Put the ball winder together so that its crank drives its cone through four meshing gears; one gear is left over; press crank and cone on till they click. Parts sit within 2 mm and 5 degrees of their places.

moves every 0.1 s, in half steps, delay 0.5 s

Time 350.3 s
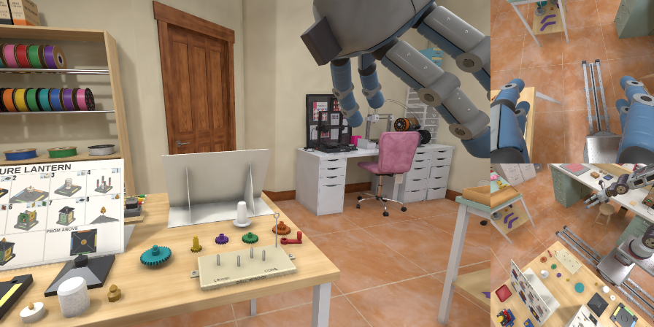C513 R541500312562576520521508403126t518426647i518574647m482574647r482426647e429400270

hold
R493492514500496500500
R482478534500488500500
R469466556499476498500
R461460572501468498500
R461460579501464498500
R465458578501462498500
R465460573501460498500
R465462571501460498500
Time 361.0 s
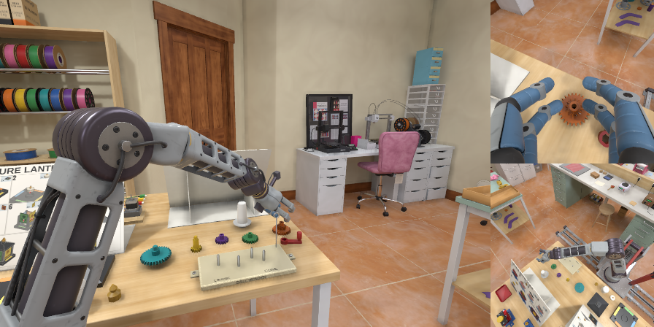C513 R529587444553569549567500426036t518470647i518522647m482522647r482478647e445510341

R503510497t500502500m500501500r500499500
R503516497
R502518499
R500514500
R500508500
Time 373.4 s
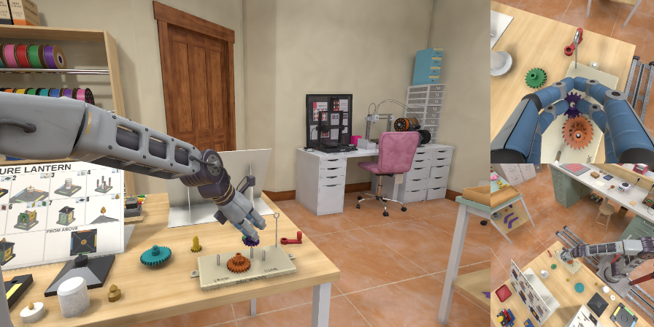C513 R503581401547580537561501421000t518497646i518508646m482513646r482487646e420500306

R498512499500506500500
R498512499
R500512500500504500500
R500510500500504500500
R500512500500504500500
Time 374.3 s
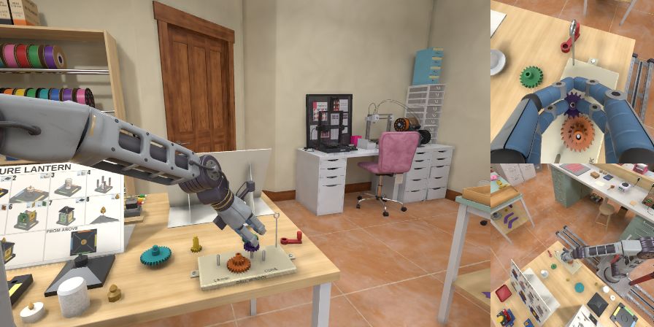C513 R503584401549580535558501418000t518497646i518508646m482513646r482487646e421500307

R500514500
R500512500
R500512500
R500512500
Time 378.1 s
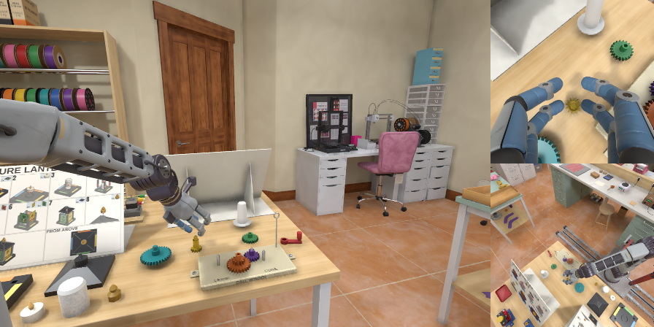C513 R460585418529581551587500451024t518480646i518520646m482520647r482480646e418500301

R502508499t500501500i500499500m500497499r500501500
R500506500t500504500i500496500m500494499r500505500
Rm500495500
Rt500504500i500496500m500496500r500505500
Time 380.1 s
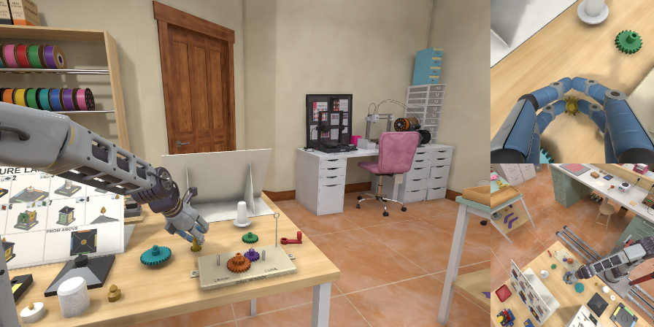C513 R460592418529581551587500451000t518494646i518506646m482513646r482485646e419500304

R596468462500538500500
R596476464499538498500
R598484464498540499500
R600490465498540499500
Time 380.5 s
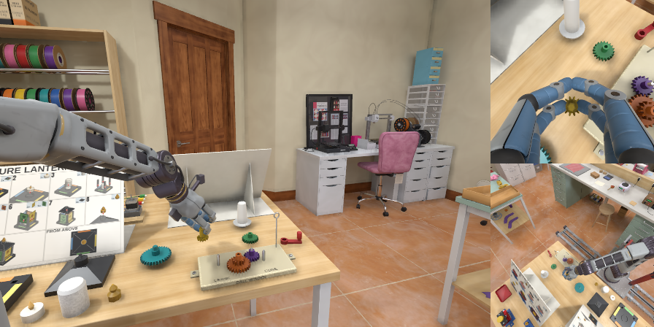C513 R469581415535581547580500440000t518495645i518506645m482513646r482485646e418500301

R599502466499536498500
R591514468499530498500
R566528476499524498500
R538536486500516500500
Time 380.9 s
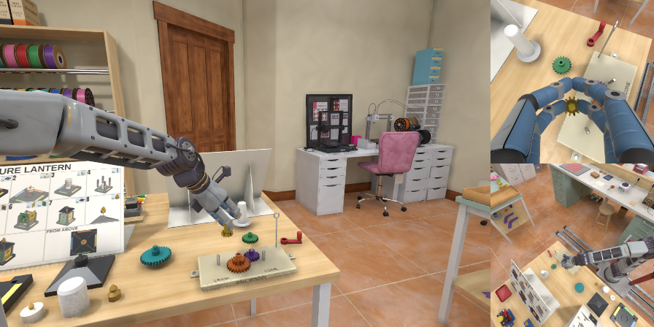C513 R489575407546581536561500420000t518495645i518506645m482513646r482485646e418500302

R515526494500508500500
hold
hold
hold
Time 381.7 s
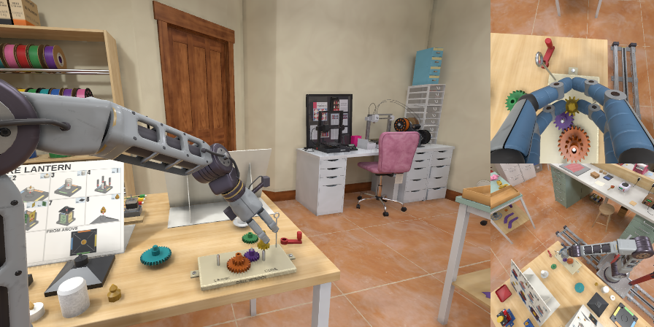C513 R512580398555581520535500406000t518495645i518506645m482513646r482485646e425501312

R499512498500496500500
R498512499
R498512501500498500500
R499514502500498500500
R501514502500498500500
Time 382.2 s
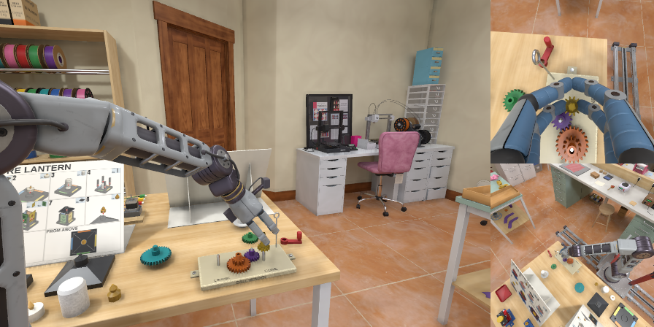C513 R512581397554581521535500406000t518495645i518506645m482513646r482485646e424501312

R500512500
R500510500
R500510500
R500512500
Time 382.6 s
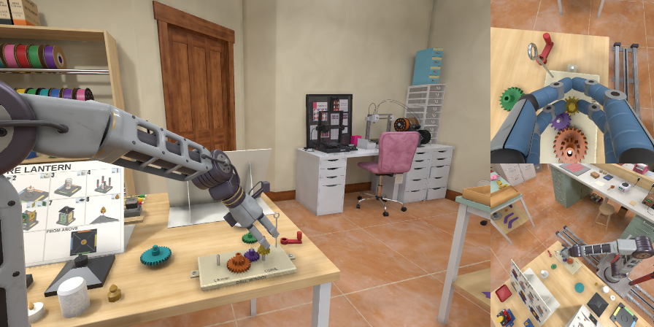C513 R512583397554581522537500407000t518495645i518506645m482513646r482485646e425501312

R500512500
R500512500
R498512501
R498510501
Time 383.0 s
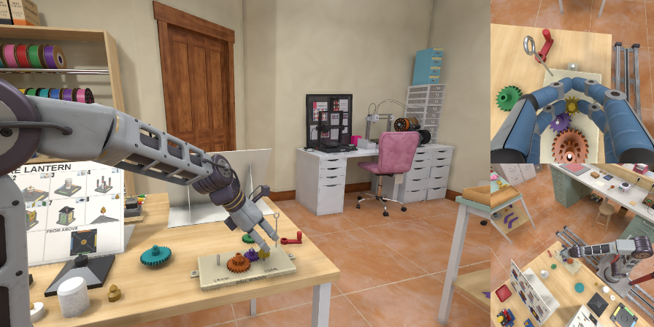C513 R512586397554581522538500407000t518495645i518506645m482513646r482485646e425501313

hold
hold
R500500500
R500498500t500504497i500492495m500489495r500511495
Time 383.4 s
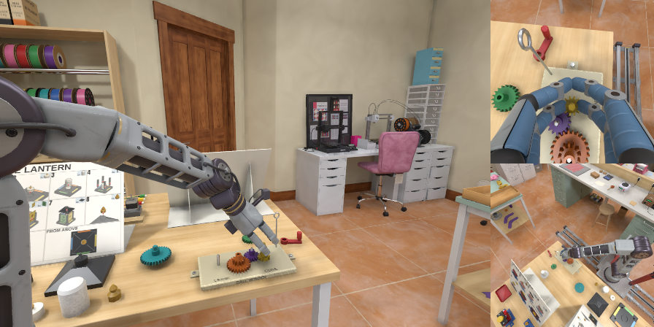C513 R512589397554581522538500408000t518495645i518506645m482513646r482485646e426501313

Rt500494500i500504500m500499499r500503499
R500496500t500487501i500513501m500506500r500496500
R500478500t500487502i500514502m500507501r500495501
R498460501m500507500r500495500
R492450500500498500500m500503500
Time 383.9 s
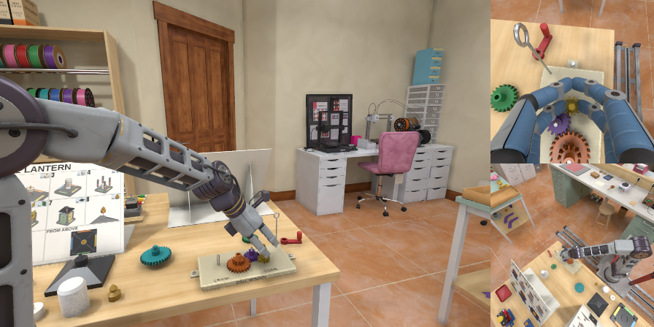C513 R512590397554581522538500407000t518495645i518506645m482513646r482485646e426501314

R482448501498496501500t500499500r500499500
R458454505499492502500t500498500i500503500m500501500r500498500
R432464508497490505500i500502500
R412474511497486505500
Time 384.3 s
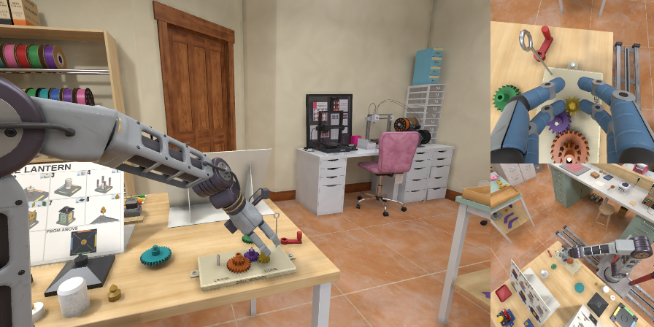C513 R512586397554581522538500408019t518482647i518517646m482519647r482481646e426501313

R402484511495484505500
R398492512496484507500
R398498512494484510500
R398502512494482510500
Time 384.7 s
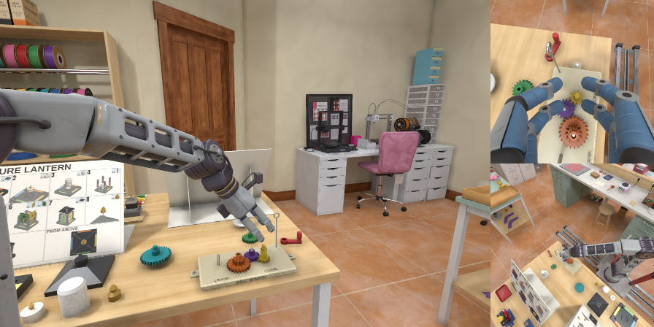C513 R505577398552582524542500409026t518479647i518521647m482521647r482479646e422500308

R398504512494480508500
R396506513496482507500
R396510513496482509500
R397514511496482509500
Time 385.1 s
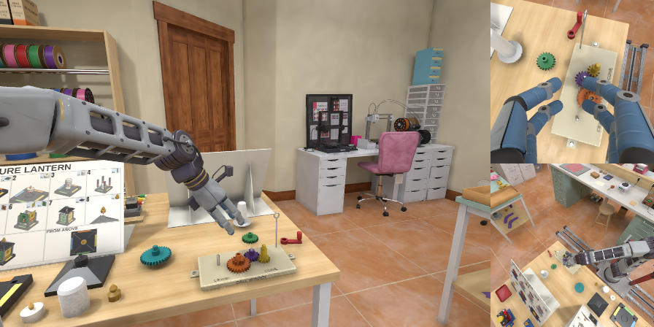C513 R484573400546585527552499414027t518478647i518522647m482522647r482478646e417500300

R401516509496484507500
R404524511496486507500
R413532508496486507500
R437540506497490505500
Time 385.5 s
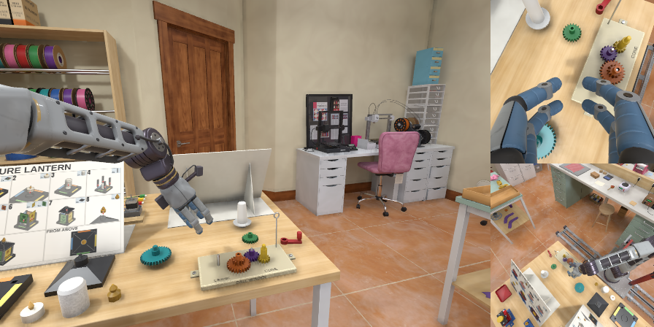C513 R462574403538588529562498422027t518478647i518522647m482522647r482478646e416501295

R464540503497494505500
R484526502
R494508502501498502500
hold
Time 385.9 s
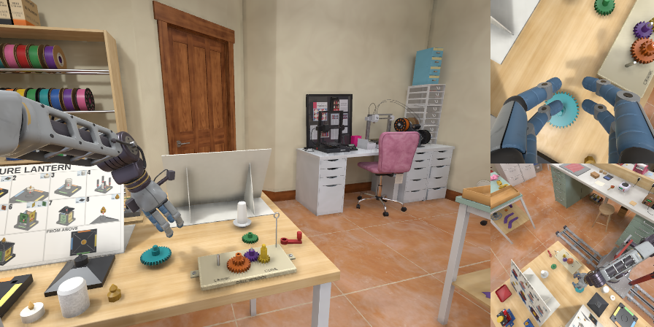C513 R441578405531590530571499430027t518478647i518522647m482522647r482478646e418501294

hold
R504510501
R504520501
R502526501
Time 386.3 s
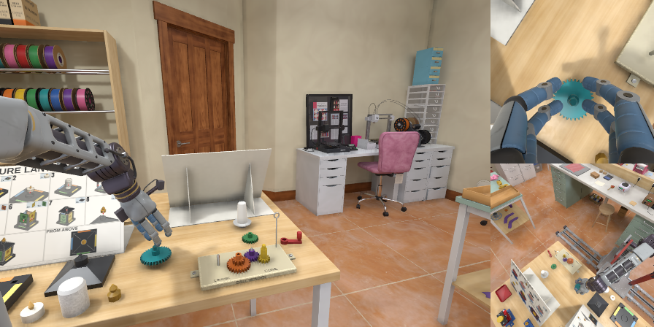C513 R434585406528591530574500432027t518478647i518522647m482522647r482478646e419501296

R500524500
R500520500
R500518500
R500514500
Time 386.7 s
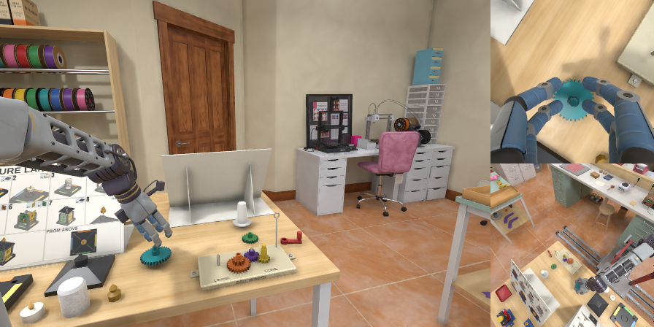C513 R435586406527591530574500433027t518478647i518522647m482522647r482478646e419501296

R498508501t500503500i500498500m500498500r500501500
R498504501t500506500i500495500m500495500r500504500
Ri500495500
R500502500t500506500i500495500m500495500r500504500
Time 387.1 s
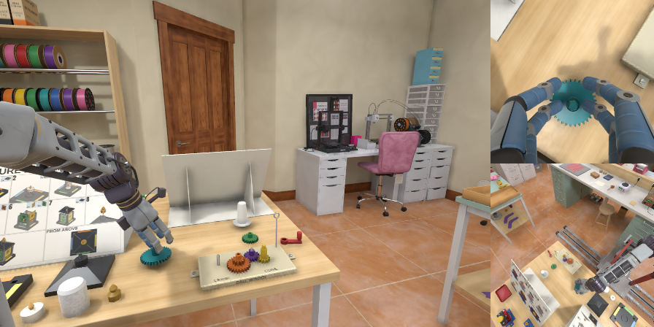C513 R435591406527591530574500433027t518478647i518522647m482522647r482478646e419500298

Rt500506500i500495500m500495500r500504500
Rt500506500i500495500m500499500r500499500
Rt500506500i500495500m500500499r500499500
Rt500506500i500495500
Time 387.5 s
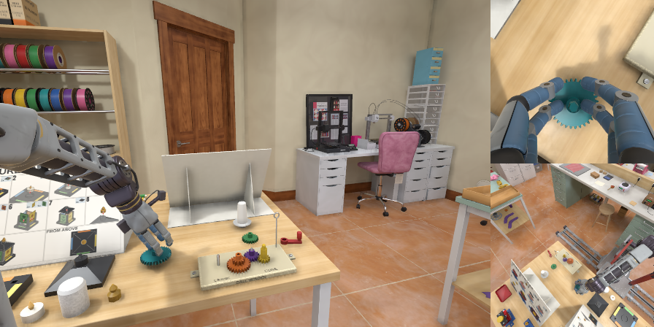C513 R434592406527591530574500433020t518483647i518519647m482519647r482480646e419500299

Rt500505500i500494500
Ri500494500
Rt500501499i500498499r500501500
Rt500505497i500494497m500494498r500507498
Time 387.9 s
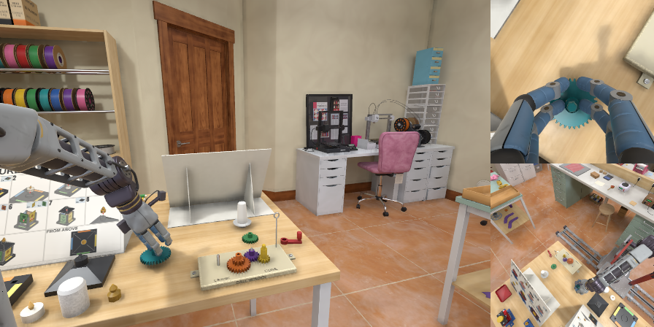C513 R434593406527591530574500433007t518490647i518513647m482517647r482481647e419500299

Rt500509495i500489494m500489496r500512496
Rt500512494i500484492m500484494r500517494
Rr500516494
hold
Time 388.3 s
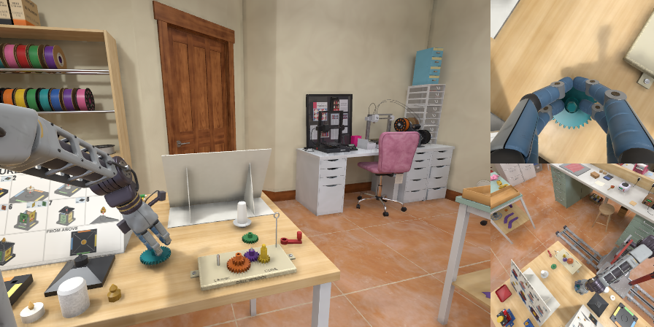C513 R434593406527591530574500433000t518494647i518508647m482517646r482480647e419500299

hold
R504480499
R510460497
R525448493500498500500
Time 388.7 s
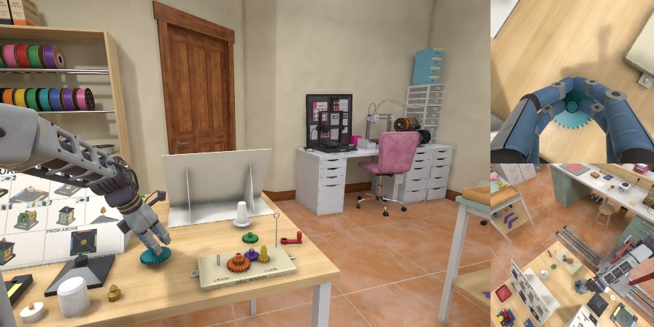C513 R434593406527591530574500433000t518496646i518507646m482516646r482483646e419500299

R545448490
R566450485500498500500
R582456481500496500500
R591464478500496500500
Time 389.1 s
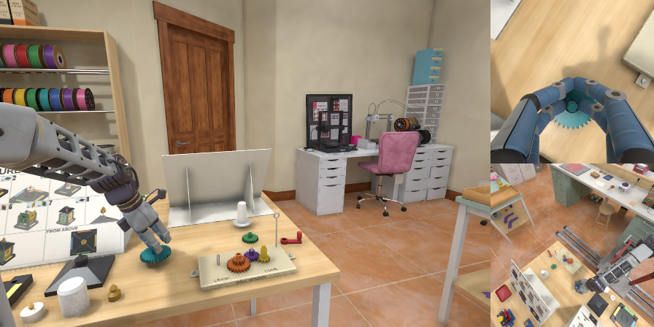C513 R435590406527591530574500433000t518496646i518507646m482516646r482483646e419500298

R593476477499496498500
R595484477499496498500
R595492475
R587502477499498498500
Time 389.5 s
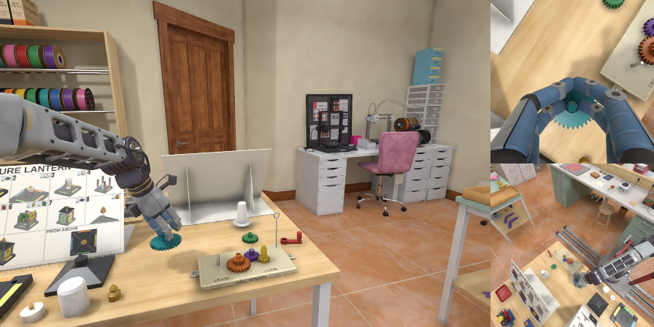C513 R446579403526591531575501434000t518496646i518507646m482516646r482483646e418501293

R574514483499498498500
R551526491
R530530494
R512520499500498500500
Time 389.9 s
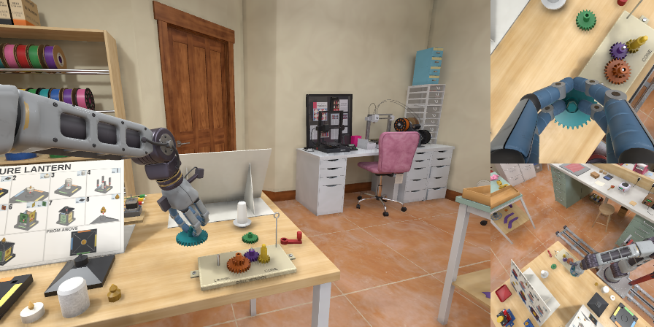C513 R466575398525592532577501437000t518496646i518507646m482516646r482483646e414501292

R504508499
R500502500
hold
hold
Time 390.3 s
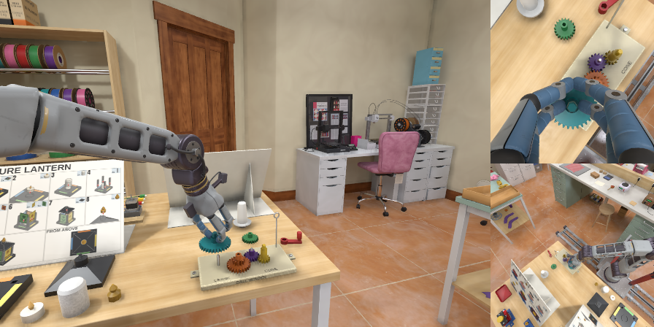C513 R480578395525591532578500438000t518496646i518507646m482516646r482483646e414501297

R499504498
R501508496500496500500
R501510498
R500510500500496500500
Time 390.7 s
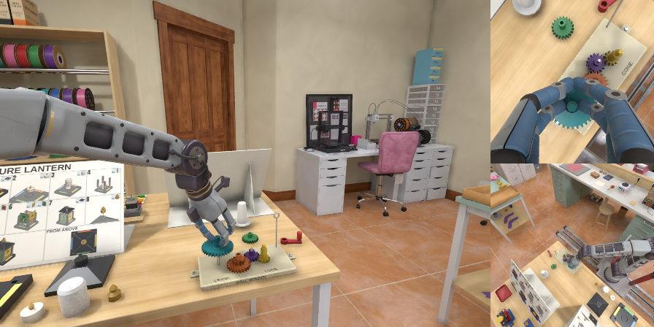C513 R481580395525592532579500438000t518496646i518507646m482516646r482483646e415501298

R498510501500496500500
R500510500
R500512500500496500500
R500512500
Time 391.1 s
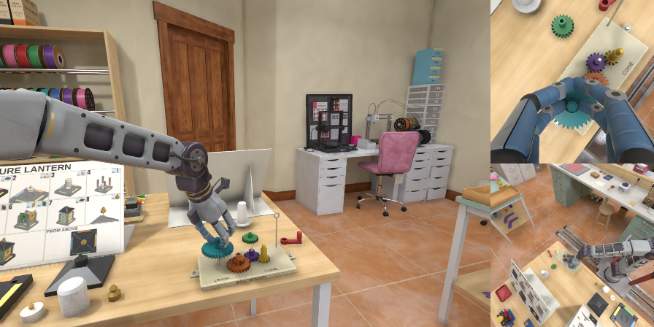C513 R481581395524592532580500440000t518496646i518507646m482516646r482483646e415501298

R500510500
R501510502
R501512502
R500512500
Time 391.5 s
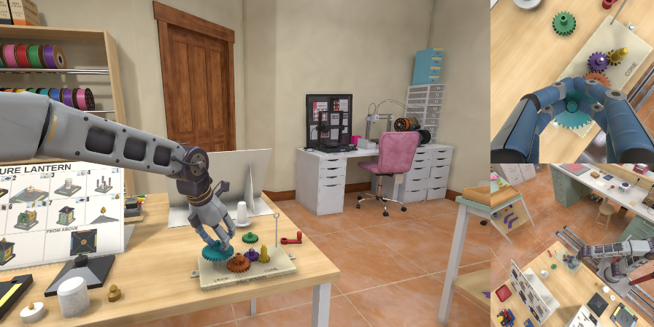C513 R481584395524591533581500441000t518496646i518507646m482516646r482483646e415501298

R500512500
R500512500
R500512500
R500510500
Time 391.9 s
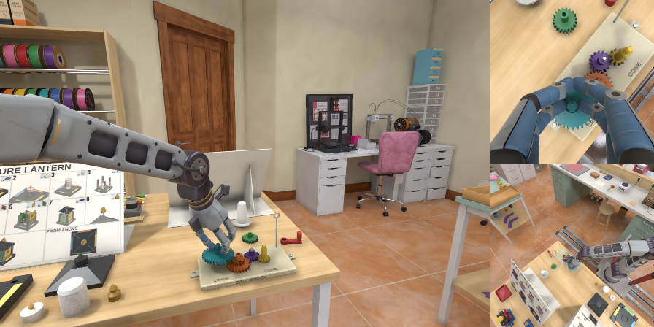C513 R481586395523591533582500442000t518496646i518507646m482516646r482483646e415500299

hold
hold
hold
hold
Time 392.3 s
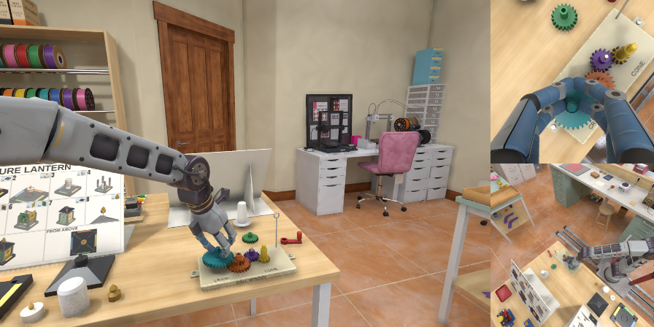C513 R480588395523592533582500442000t518496646i518507646m482516646r482483646e416500300

hold
hold
hold
hold
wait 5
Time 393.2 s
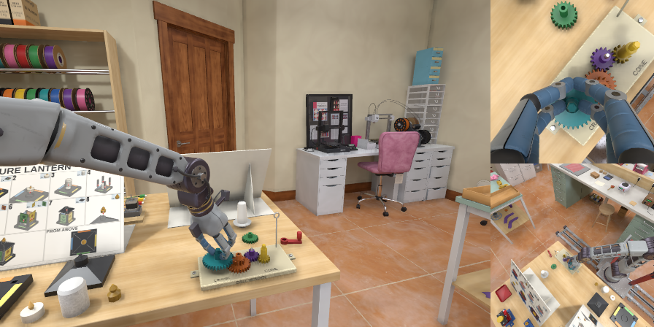C513 R480589395523592533582500442000t518496646i518507646m482516646r482483646e416500300

hold
R501500502t500507496i500488494m500487495r500513495
R501498502t500496499i500499498m500495498r500505498
Rt500485500i500511500m500504500r500497500
Rt500483501i500515501m500506501r500495501
Rm500506501r500495501
R500496500m500504501
R498480499m500501500r500499500
R499462498
R509444504501496498500
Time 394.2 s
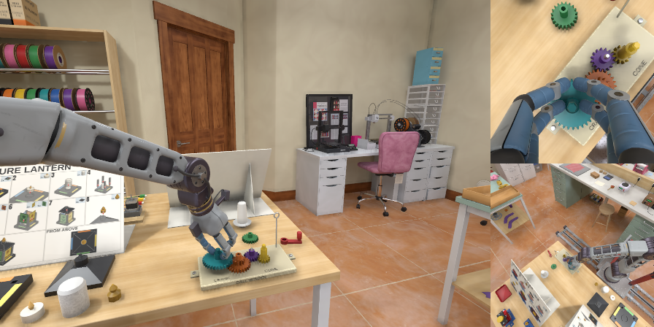C513 R480589395523592533582500442009t518487646i518512645m482518646r482481646e416500300

R521432511505494497500t500502500i500498500m500498500r500502500
R541428520507492496500t500503499i500496499m500496499r500505499
R557432528509490496500t500507498i500490497m500490497r500510497
R572444537511490495500t500501500i500498500m500499500r500502500
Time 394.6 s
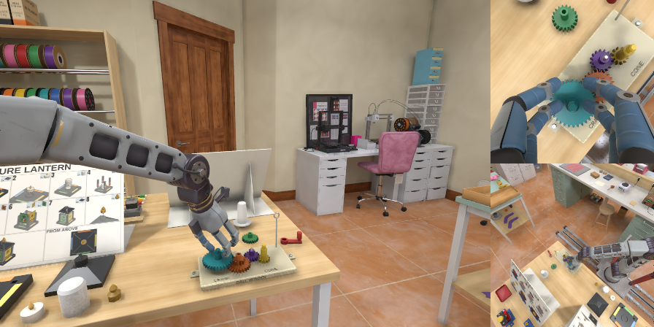C513 R480586395523591533582500442028t518478647i518522647m482522647r482478647e416500300

R581456541511490495500i500503501m500502501r500497501
R588466545513488495500t500497501
R591472546515486494500
R593488546514486492500i500501500
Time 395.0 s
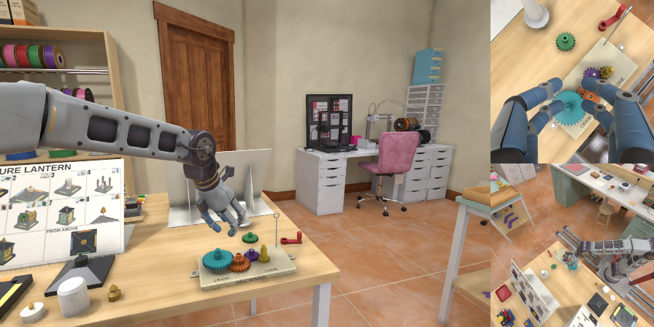C513 R487572398524590538584500446023t518480646i518519646m482519646r482481646e415500299

R593504546514488492500
R593520546513488493500
R590532544513488493500
R583548540513488495500
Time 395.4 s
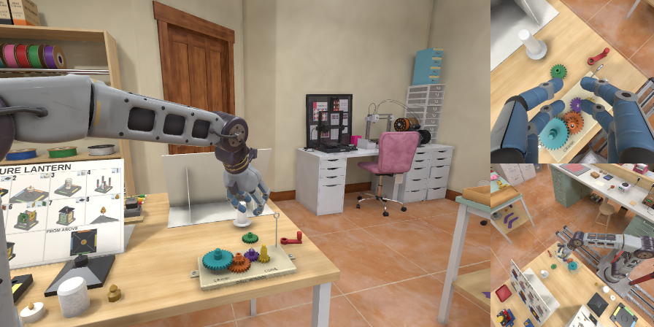C513 R504563407523585547589502454023t518480646i518520646m482519646r482481647e423500308

R574558536515488494500
R560570530513490493500
R543576522509492494500
R524566514507494496500
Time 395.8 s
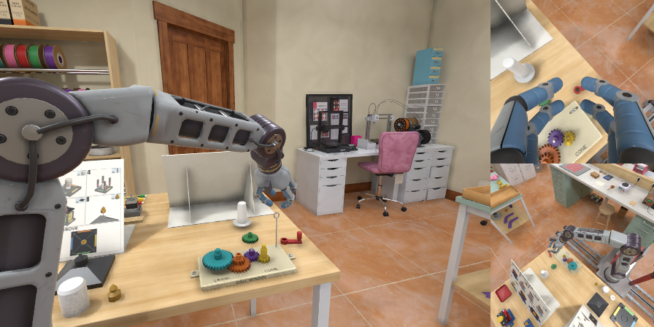C513 R524564418522579557593501463024t518480646i518520646m482519646r482480647e436503320

R512550507506496498500
R504526501
hold
hold
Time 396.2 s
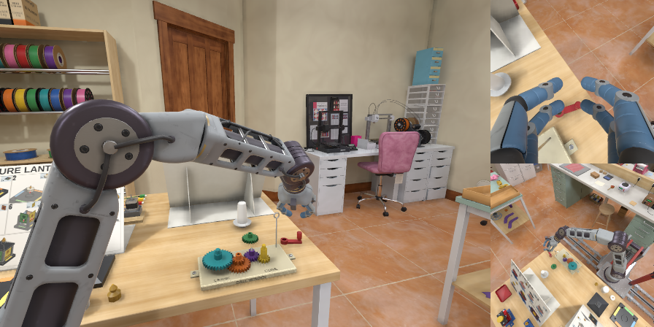C513 R538577425520573565596500471024t518480646i518520646m482519646r482480647e451508328

hold
R497514497
R497526495
R497530497
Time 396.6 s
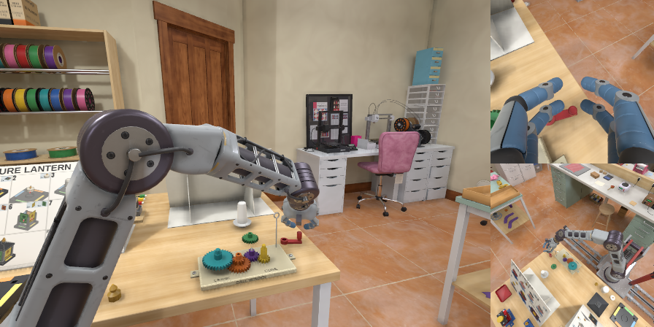C513 R541586426519571568596500473024t518480646i518520646m482519646r482480647e456511331

R499524498
R499518498
R499512498t500501500i500499500m500499500r500502500
R500508500t500504500i500495500m500496500r500505500
Rt500504500
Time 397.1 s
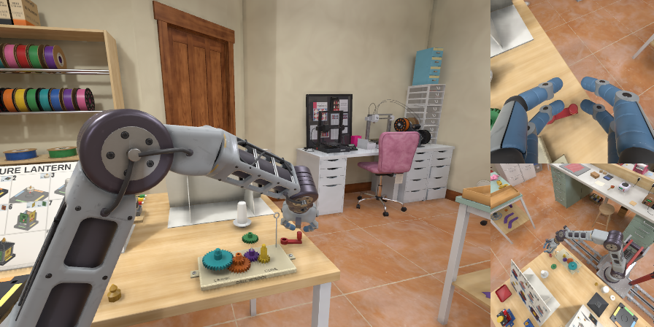C513 R540588426519571568596500473024t518480646i518520646m482519646r482480647e456511331

Rt500504500i500495500m500496500r500505500
Rt500504500i500495500m500496500r500505500
Rt500504500i500495500m500495500r500505500
Rt500504500i500495500m500501500r500500499
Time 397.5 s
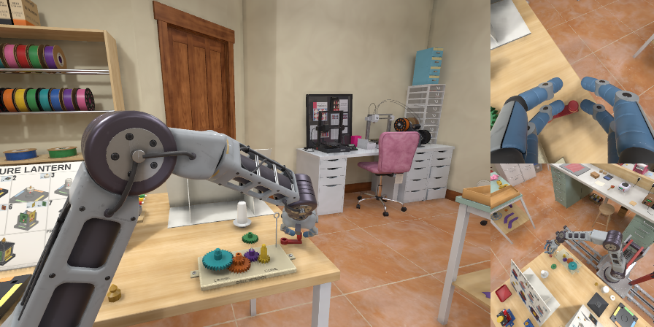C513 R540592425519571568596500473023t518480646i518520646m482519646r482480647e457511332

Rt500504500i500495500m500501499r500500499
Rt500504500i500495500m500500499
Rt500504500i500495500
Rt500504500i500496500m500500501
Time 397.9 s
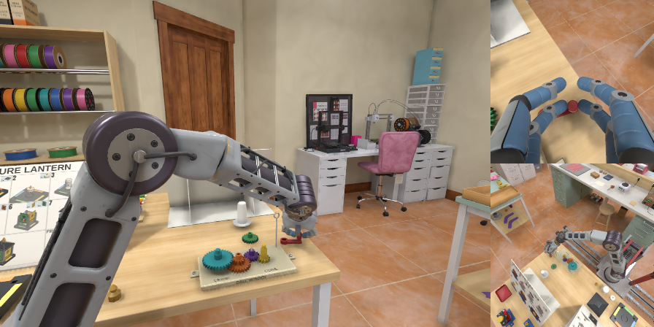C513 R540593426519571568596500473012t518486646i518514646m482515647r482485647e458511332

Rt500501500i500499500m500499500r500502500
Rt500505497i500491495m500490496r500510496
Rt500512493i500480489m500479491r500520491
Rt500520488i500471481m500470484r500529483
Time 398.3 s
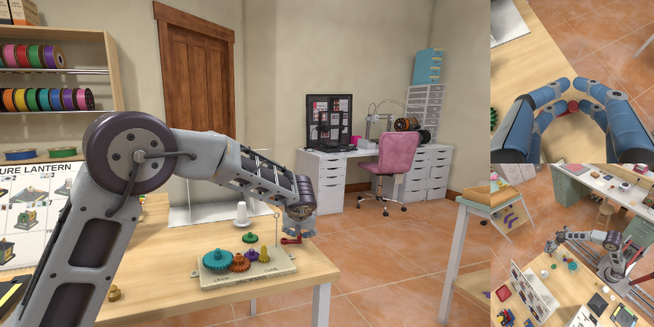C513 R540593426519571568596500473001t518491646i518508647m482516646r482485647e458511332

Ri500471481m500470483r500530483
Rm500471484
Rr500529484
hold
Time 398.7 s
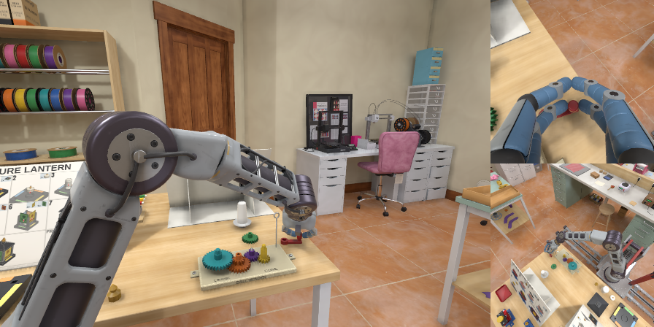C513 R540593426519571568596500473000t518493646i518506647m482515646r482487646e458511332

hold
hold
R502482501500498500500
R505464505500496500500
